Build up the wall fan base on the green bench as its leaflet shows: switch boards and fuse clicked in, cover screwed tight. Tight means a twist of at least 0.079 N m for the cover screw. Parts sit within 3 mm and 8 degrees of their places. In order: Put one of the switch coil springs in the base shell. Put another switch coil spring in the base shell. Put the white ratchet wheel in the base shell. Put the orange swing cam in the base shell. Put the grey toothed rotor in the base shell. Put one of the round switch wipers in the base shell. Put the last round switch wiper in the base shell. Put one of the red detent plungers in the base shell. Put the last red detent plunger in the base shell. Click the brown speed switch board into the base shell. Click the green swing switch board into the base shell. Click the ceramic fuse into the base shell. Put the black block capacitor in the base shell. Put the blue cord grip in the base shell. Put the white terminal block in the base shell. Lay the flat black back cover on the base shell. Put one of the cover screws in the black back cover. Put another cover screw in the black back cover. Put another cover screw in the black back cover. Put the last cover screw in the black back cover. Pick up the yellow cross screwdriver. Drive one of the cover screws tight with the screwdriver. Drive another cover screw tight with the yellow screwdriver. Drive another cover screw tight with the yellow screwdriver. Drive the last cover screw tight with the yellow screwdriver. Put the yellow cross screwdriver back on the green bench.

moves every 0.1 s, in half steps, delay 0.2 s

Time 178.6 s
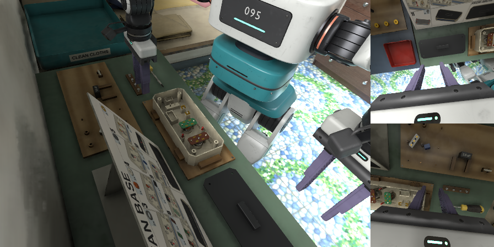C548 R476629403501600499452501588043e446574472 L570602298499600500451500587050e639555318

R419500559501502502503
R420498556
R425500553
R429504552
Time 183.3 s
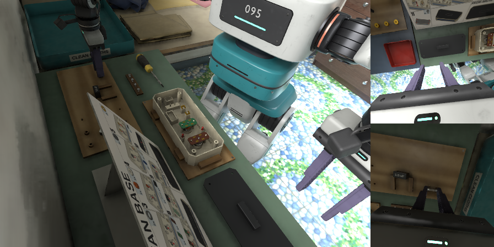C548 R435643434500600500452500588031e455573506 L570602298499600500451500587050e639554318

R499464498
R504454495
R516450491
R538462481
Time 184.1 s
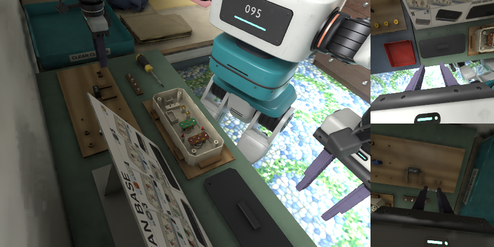C548 R442629429499600500452500588031e453572503 L570602298500600500451500587050e639554318

R589500452
R589500450
R588502448e482502425
R585502447e484498418
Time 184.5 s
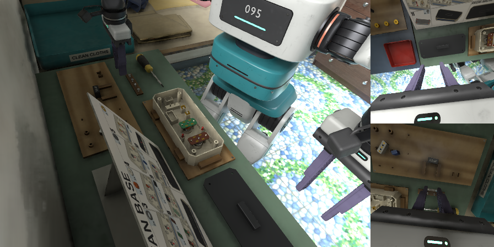C548 R461629420499600500453499588031e449572493 L570602298500600500451500587050e639554318

R587502446
R590500447
R591498448
R587500453
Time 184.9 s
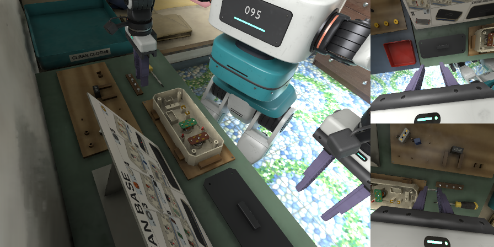C548 R480630408499600500452499588031e446573474 L570603298500600500451500587050e639555318

R581500455
R575500457
R569502459
R561506465
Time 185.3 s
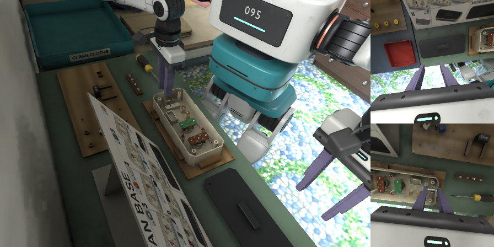C548 R499629397499600500452499588031e448573452 L570602298500600500451500587050e639555318

R550510470
R531522481e514504471
R514530492
R505526497
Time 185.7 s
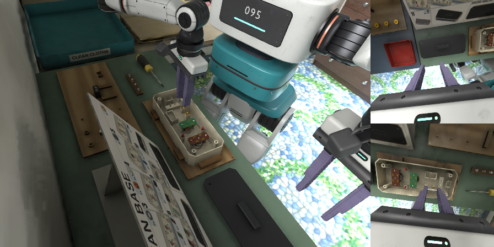C548 R513631389499600500452500588031e454574436 L570602298500600500451500587050e639555318

R503518500
R500510500
hold
hold
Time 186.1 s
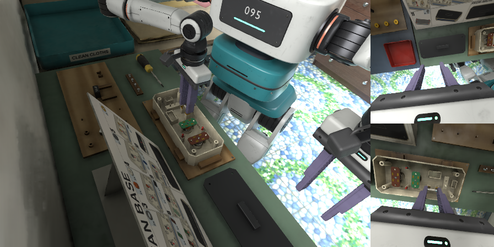C548 R515636388500600500452500588031e455576434 L570602298500600500451500587050e639555318

hold
R500500503
R498500504
hold
R500502500
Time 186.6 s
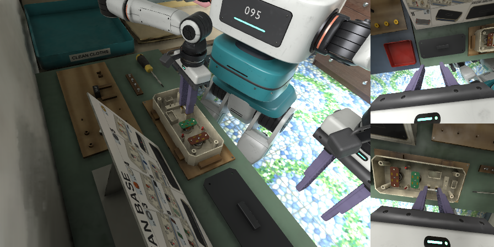C548 R515637389500600500452500588031e454576435 L570602298499600500451500587050e639555318

hold
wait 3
R500502500
R500504500
hold
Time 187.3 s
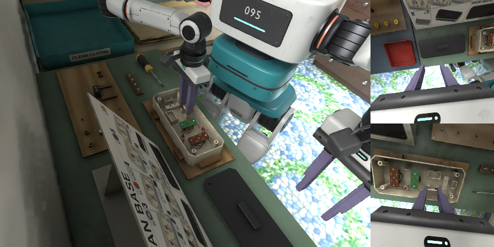C548 R515637389500600500452500588031e454576435 L570602298499600500451500587050e639555318

hold
R498502501
R500504503
hold
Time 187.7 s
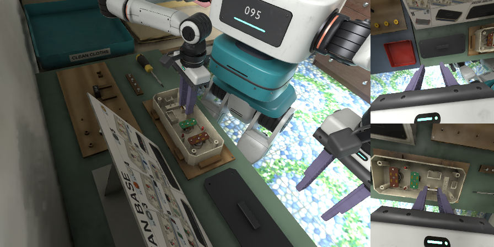C548 R515637389500600500452500588031e454576435 L570602298499600500451500587050e639555318

R500504500
R500506500
hold
R500506500
hold
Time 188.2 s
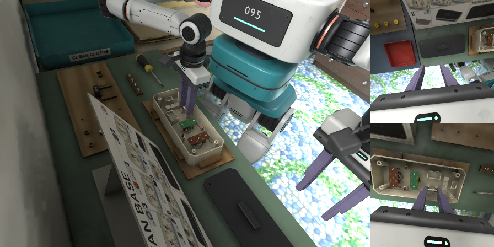C548 R515638389500600500452500588031e454577435 L570602298499600500451500587050e639555318

R500500500
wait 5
R500500500500500500490
hold
R500502500
R500504500
hold
R501506502
hold
R501508502
R500508503
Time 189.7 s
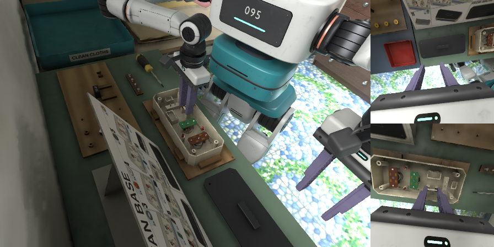C548 R515638389500600500452500588031e454577435 L570602298499600500451500587050e639555318

R500510503
hold
R500512500
hold
R500500500
hold
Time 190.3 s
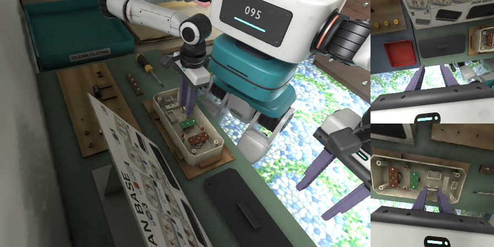C548 R515638389500600500452500588031e454577435 L570602298499600500451500587050e639555318

hold
hold
hold
hold
R500500500500500500514
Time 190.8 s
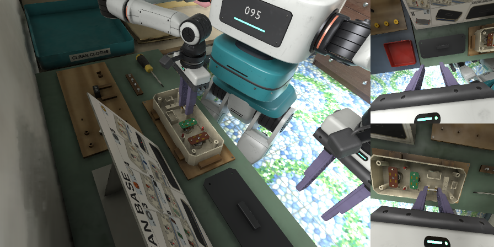C548 R515638389500600500452500588031e454577435 L570602298499600500451500587050e639555318

R500500500500500500504
R500500500500500500507
hold
hold
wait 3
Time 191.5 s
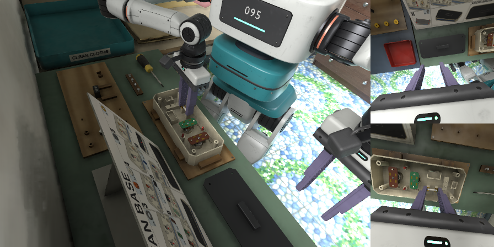C548 R515638389500600500452500588038e454577435 L570602298499600500451500587050e639555318

R500498500
R500496500
R500494500
R500494500
R500494500
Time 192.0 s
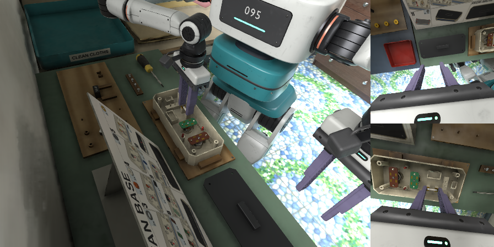C548 R515637389500600500452500588038e454577435 L570602298499600500451500587050e639555318

R500496500
hold
hold
R500500500500500500482
hold
R502500499
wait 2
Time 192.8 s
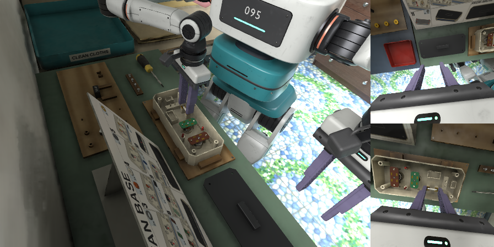C548 R515636389500600500452500588038e454576435 L570602298499600500451500587050e639555318

hold
R500500500500500500489
hold
hold
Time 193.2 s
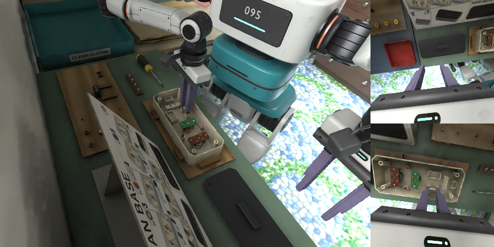C548 R515636389500600500452500588010e454576435 L570602298499600500451500587050e639555318

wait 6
R498502501
R498504501
R500504500
R500504500
hold
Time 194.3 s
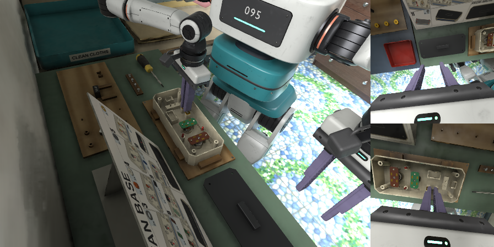C548 R515637389500600500452500588008e454576435 L570602298499600500451500587050e639555318

R500502500
R500504500
hold
R500506500
R500508500
hold
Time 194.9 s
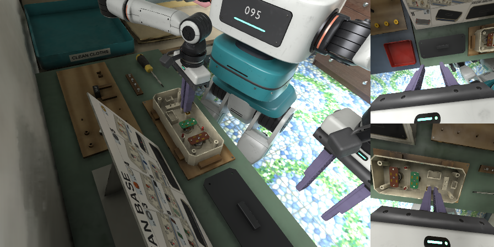C548 R515637389500600500452500588008e454576435 L570602298499600500451500587050e639555318

R499508498
R500510500
hold
R500510500
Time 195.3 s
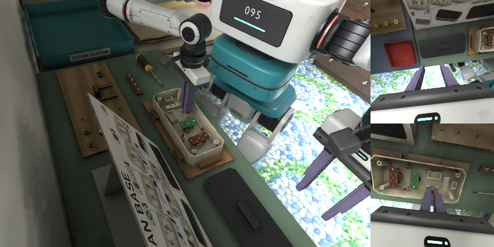C548 R515638389500600500452500588008e454577435 L570602298499600500451500587050e639555318

hold
R500500500
hold
hold
hold
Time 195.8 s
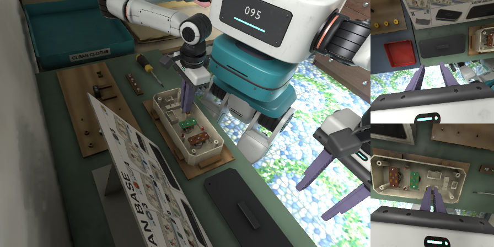C548 R515638389500600500452500588008e454577435 L570602298500600500451500587050e639555318

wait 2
R500494500
R498486501
R496472501
R491464501500500500504
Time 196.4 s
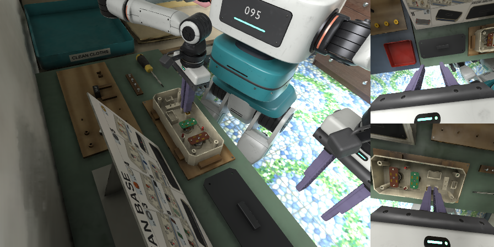C548 R515637389500600500452500588008e454576435 L570602298499600500451500587050e639555318

R472468505
R448478512500500500510
R429488518500502500500
R419496518500502500511
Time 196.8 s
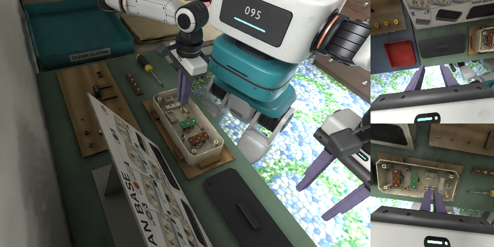C548 R510630390500600500452500588008e453573437 L570602298499600500451500587050e639555318

R413498519500504500500
R410498522500504500507
R407500524500504500500
R402502525501504502506
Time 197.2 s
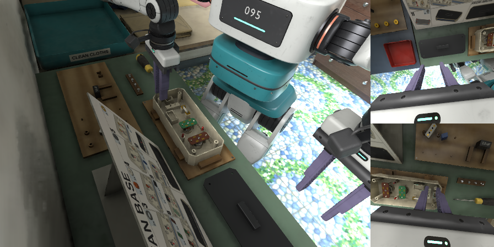C548 R492629394500600499454501589031e448573453 L570602298499600500451500587050e639555318

R402504527501504502500
R402502527501504502507
R402502525
R406502522500502500500
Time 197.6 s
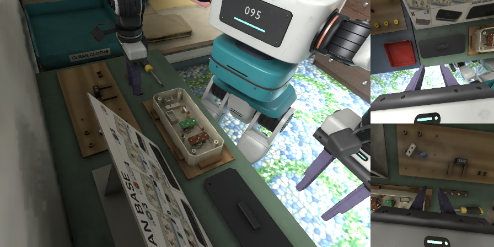C548 R470629400501600500457501590044e446573469 L570602298499600500451500587050e639555318

R412500520
R419500520501502502500
R428506519e502492520
R438512516500502503505
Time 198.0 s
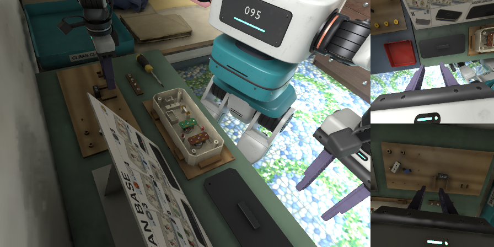C548 R450629404501600500458501591045e446573479 L570602298499600500451500587050e639555318

R464524511
R485536506
R496532501
R499520498
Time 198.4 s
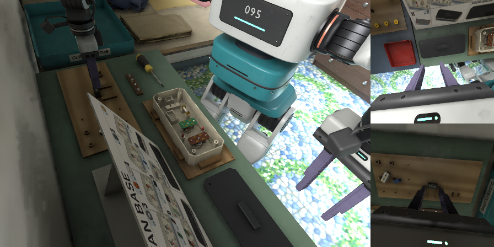C548 R439634408501600500459500591045e447573482 L570602298499600500451500587050e639554318

R500510497500500500497
hold
R500500500
hold
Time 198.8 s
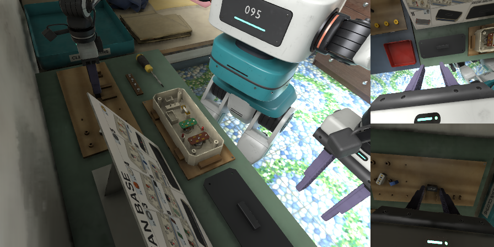C548 R439638407500600500459500591050e447575482 L570602298499600500451500587050e639554318

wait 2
R500502500
R500506500
R500508500
R500508500
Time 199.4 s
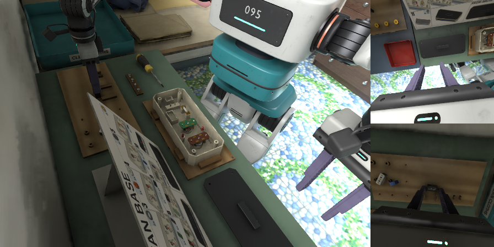C548 R439638407500600500459500591047e447575482 L570602298499600500451500587050e639554318

R500510500
R499510498
R500510497
R502510499
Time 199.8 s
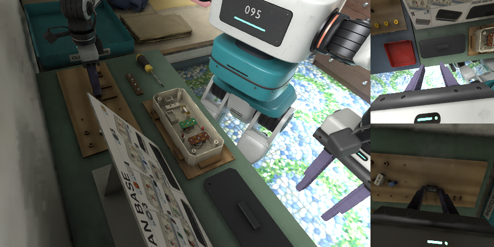C548 R439640407500600500459500591047e447576482 L570602298499600500451500587050e639554318

R501508502
hold
R500502500
R500504500
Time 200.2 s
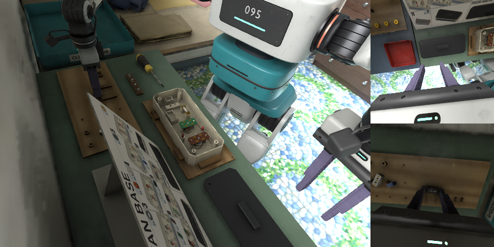C548 R439642407500600500459500591047e447576482 L570602298499600500451500587050e639554318

hold
hold
hold
R500500500500500500460
